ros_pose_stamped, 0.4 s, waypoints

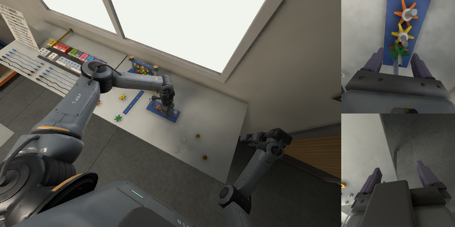R 525 -384 101, 0 0 -100, 0 -100 0, 94. L 491 198 83, 1 0 -100, 100 2 1, 70. Base. Head 28 69. Camera 209 26 849, 32 17 -93, 46 -89 0
right_pose: {position: {x: 0.5254, y: -0.3837, z: 0.1012}, orientation: {x: -1.000, y: 0.000, z: 0.000, w: 0.000}}
right_gripper: {position: 0.0940}
left_pose: {position: {x: 0.4911, y: 0.1978, z: 0.0830}, orientation: {x: 0.701, y: 0.713, z: 0.001, w: 0.004}}
left_gripper: {position: 0.0703}
base: {forward: 0.0000, left: 0.0000, turn_left: 0.000}
head: {pan: 0.482, tilt: 1.200}

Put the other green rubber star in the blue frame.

right_pose: {position: {x: 0.5254, y: -0.3840, z: 0.1012}, orientation: {x: -1.000, y: 0.000, z: 0.000, w: 0.000}}
left_pose: {position: {x: 0.4642, y: 0.2392, z: 0.1421}, orientation: {x: 0.630, y: 0.776, z: 0.000, w: 0.001}}
left_gripper: {position: 0.0754}
